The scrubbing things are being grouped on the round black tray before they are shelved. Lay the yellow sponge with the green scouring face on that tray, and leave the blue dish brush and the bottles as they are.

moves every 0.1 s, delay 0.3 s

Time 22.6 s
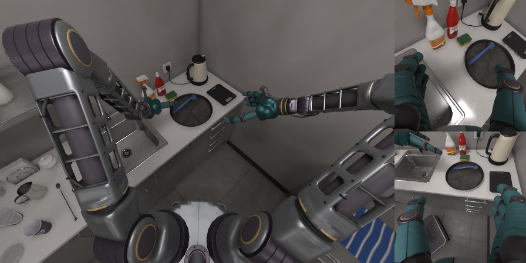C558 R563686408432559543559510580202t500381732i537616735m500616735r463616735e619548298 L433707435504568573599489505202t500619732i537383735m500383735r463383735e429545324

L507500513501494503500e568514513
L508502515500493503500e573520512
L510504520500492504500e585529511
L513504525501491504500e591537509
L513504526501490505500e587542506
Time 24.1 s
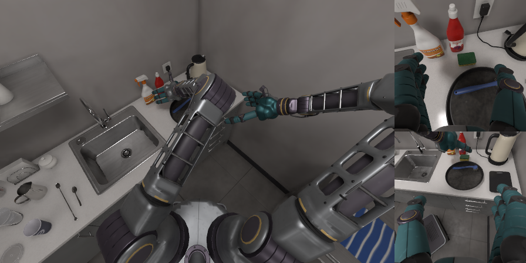C558 R562686408432560543559510580202t500381732i537616735m500616735r463616735e618548297 L450720480459567561585504553202t500619732i537383735m500383735r463383735e514591341

L495522516503499500500e483533515
L495512507e491518508
hold
hold
hold
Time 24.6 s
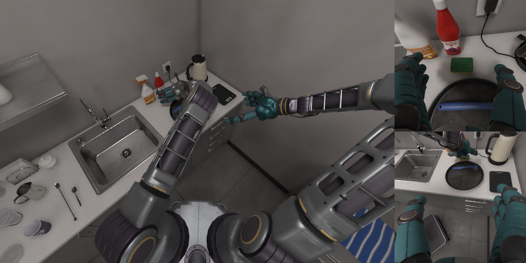C558 R562685407432560543559510580202t500381732i537616735m500616735r463616735e618548296 L450734494448565555577507564202t500619732i537383735m500383735r463383735e504613353

hold
hold
L497498499
L497497499
hold
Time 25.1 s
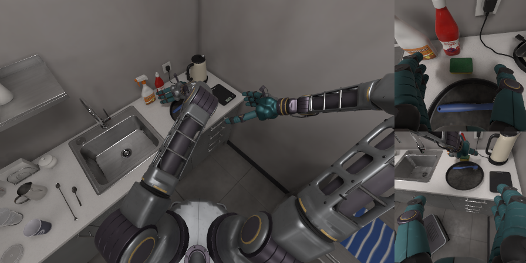C558 R562686408432559542559510580202t500381732i537616735m500616735r463616735e619548297 L450734494449564557578506562202t500619732i537383735m500383735r463383735e504614353

hold
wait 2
Li500495498r500495498
Li500482492r500482492
Li500469485r500469485
Li500469483r500469483
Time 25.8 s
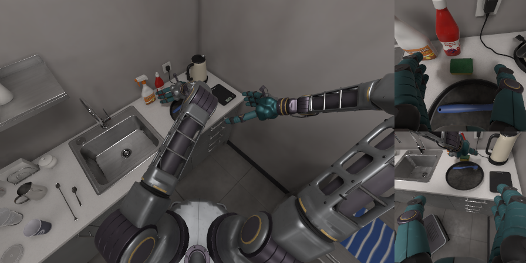C558 R562686407432559542559510580202t500381732i537616735m500616735r463616735e619548297 L450734495449564557578506562202t500619732i537383735m500383735r463383735e504614353

Li500473482r500473482
Li500481485r500481485
hold
hold
L497506502t500499500m500501500
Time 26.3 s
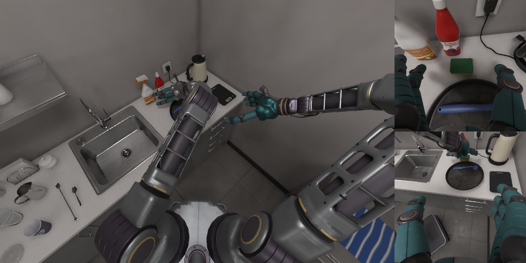C558 R562686407432559542559510580202t500381732i537616735m500616735r463616735e619548297 L450734495449564557578506562202t500619732i537345714m500383735r463345714e504614353

L495514505t500493500m500507500e484518510
L493519507t500488500m500512500e477521513
L494518508t500489500m500511500e479521511
L494517507t500491500m500511500e482523510
L494515506t500493500m500511500
